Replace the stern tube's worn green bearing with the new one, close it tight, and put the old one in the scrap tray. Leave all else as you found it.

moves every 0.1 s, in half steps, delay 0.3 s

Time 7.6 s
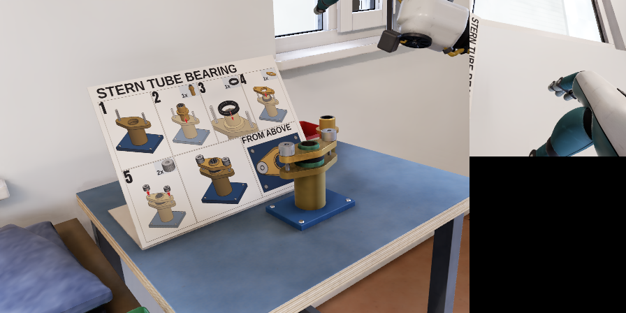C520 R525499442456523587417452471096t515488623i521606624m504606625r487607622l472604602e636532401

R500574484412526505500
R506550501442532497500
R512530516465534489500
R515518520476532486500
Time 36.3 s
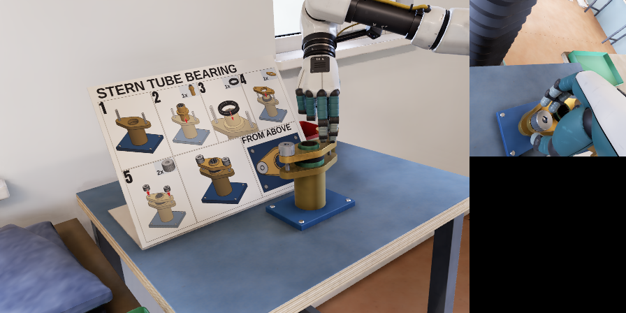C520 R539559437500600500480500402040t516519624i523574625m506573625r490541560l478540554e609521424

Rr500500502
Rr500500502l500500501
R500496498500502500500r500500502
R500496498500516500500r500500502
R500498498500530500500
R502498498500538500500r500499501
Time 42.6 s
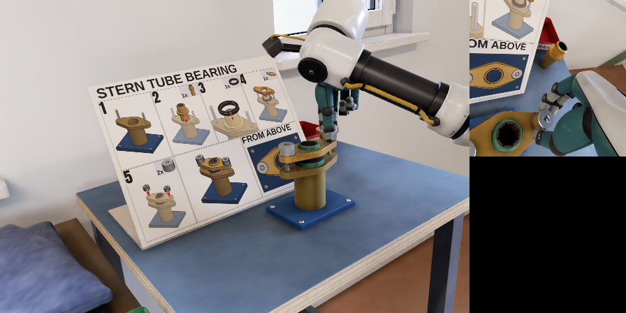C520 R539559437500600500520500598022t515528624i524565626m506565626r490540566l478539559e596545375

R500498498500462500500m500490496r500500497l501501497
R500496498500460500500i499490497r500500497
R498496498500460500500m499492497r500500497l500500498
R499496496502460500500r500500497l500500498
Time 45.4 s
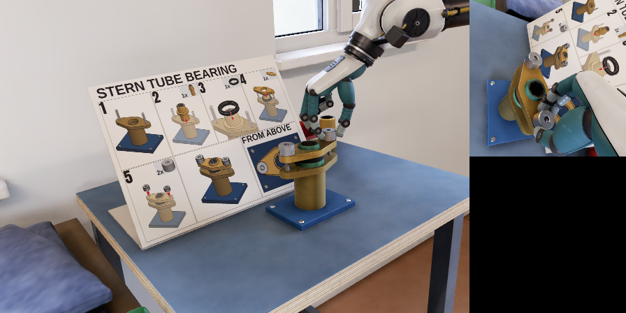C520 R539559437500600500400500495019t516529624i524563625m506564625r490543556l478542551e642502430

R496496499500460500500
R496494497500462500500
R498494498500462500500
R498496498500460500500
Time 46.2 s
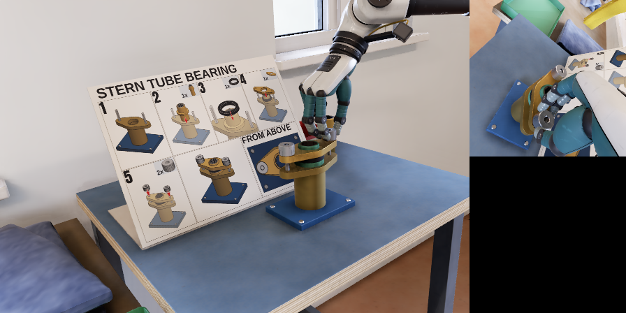C520 R539559437500600500419500442019t515529624i524562625m506563625r490543556l478542551e634505431

R498496498500462498500
R498496498500462498500
R498494498500460500500
R498494498500460500500
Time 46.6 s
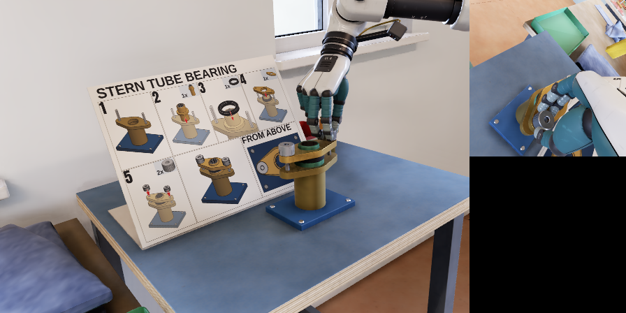C520 R539559437499600500439499421019t515529624i524562625m506563625r490543556l478542551e626512429

R498496498502460498500
R498494498502464498500
R498494498500478500500
R498496498500492500500
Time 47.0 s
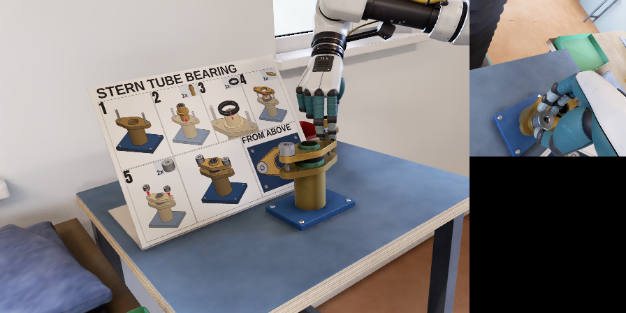C520 R539559437499600499463499407019t515529624i524562625m506563625r490543556l478542551e616518427

hold
hold
Rt500508498i499496499m500497499
Rt501500500i500500501m500499500
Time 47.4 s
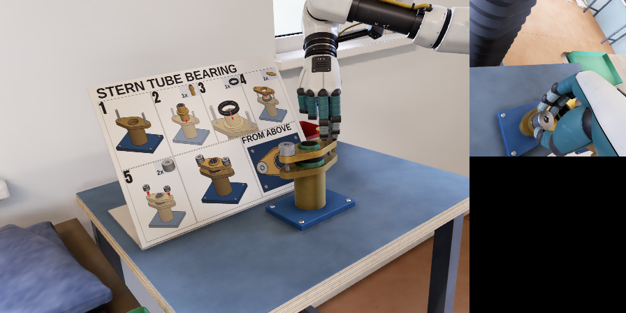C520 R539559437499600499480499402019t515529624i524562625m506563625r490543556l478542551e609520425

Rt500498500i500502500m500502500
Rt499496500i500504500m500504500
Rt499492500i500511499m500510500r500499502l500499501
Rt499492500r501496503l501498505
Rt500496500r500499505l500499503
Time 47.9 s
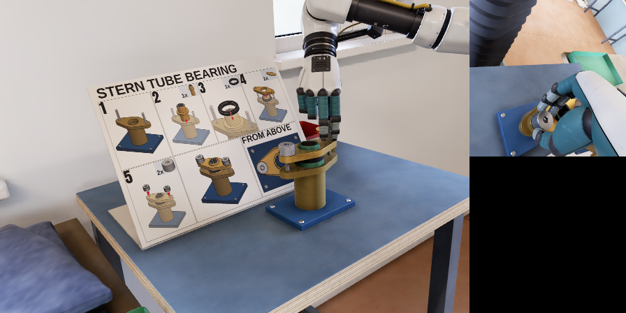C520 R539559437500600500480500402024t516526624i524564626m506565625r490543556l478542551e609520424

Rr500499504l501498503
Ri499500500r500501505l501498503
hold
Rm501500500r500501503
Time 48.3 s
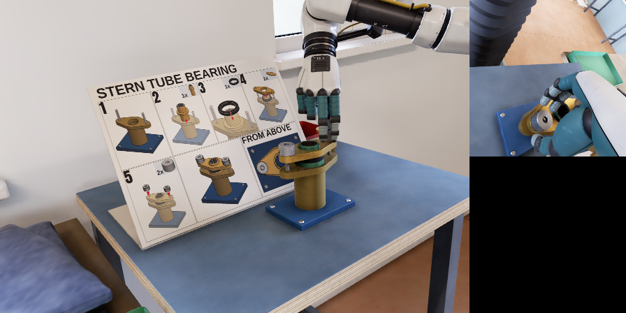C520 R539559437500600500480500402040t515519624i524574625m506574625r490541560l478540555e609520424

Rr500500502l500500501
Rl500500501
Rr500499501
R500496498500504500500r500499501l500501501
R498496498500522500500
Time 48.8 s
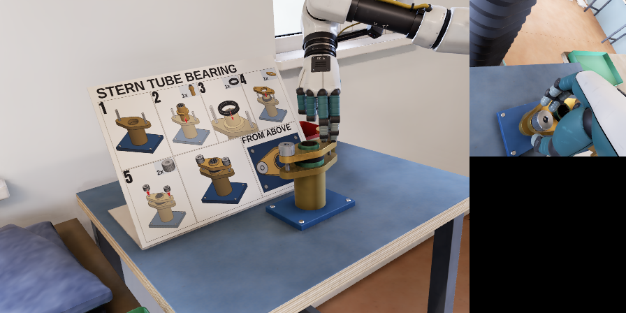C520 R539559437500600500480500402040t515519624i523574625m507574625r490541565l479538558e609520424

R500496498500544500500
R500496498500556500500
R500496498500558500500
R501498496500558500500
R501498496500558500500
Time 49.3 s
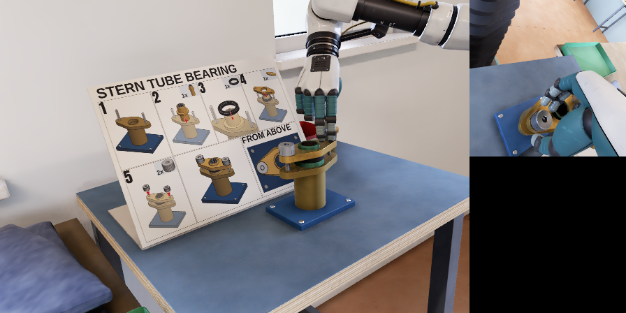C520 R539559437500600500465500406040t515519624i523574625m507574625r490540566l478539559e614518426

R501498496500558500500
R498498498502558502500
R498498498502558502500
R498498498500558500500
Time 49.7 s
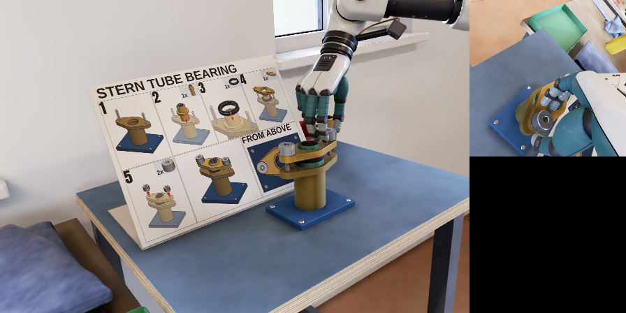C520 R539559437501600500429500429040t515519624i523574625m507574625r490540566l478539559e628510430

R498498498500558500500
R499498496500556500500
R499498496500558502500
R498498498500558502500
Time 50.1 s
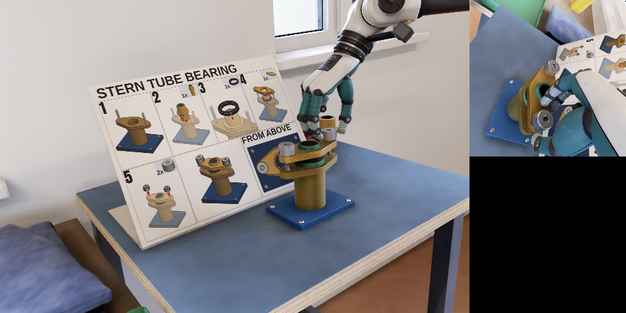C520 R539559437500600500409500459040t515519624i523574625m507574625r490540566l478539559e638500432

R498498498500558500500
R496498499500558498500
R496498499502558498500
R496498497502558500500
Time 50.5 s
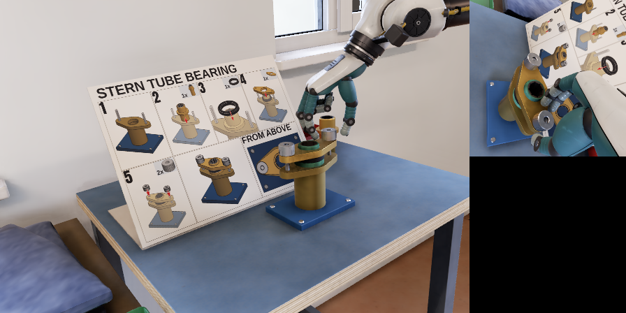C520 R539559437500600499400500504040t515519624i523574625m507574625r490540566l478539559e643504428

R498498498500558500500
R498500498500558498500
R498500498500558498500
R496500497500558498500
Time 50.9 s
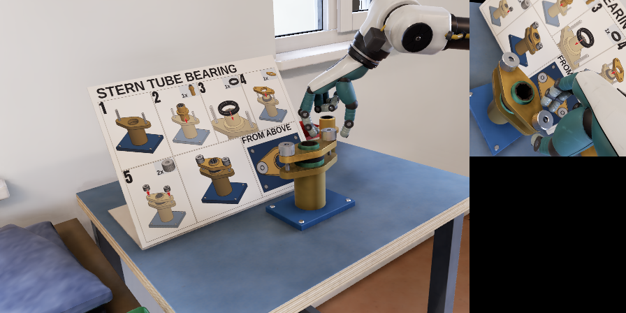C520 R539559437499600500411499545040t515519624i523574625m507574625r490540566l478539559e639524412

R498498498500558498500
R499500496500558498500
R499500496501558496500
R498500498501558496500
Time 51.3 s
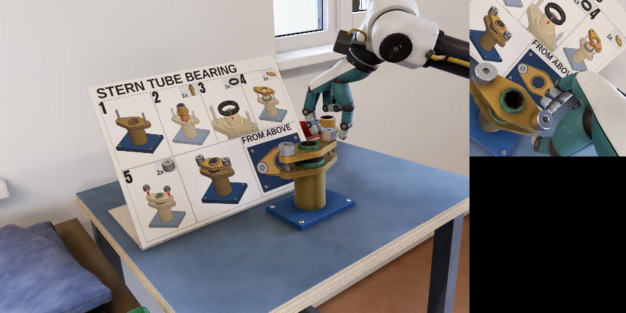C520 R539559437499600500436499577040t515519624i523574625m507574625r490540566l478539559e626539393

R496498499500556498500
R496498499500556500500
R498498498498558500500
R498498498498554498500
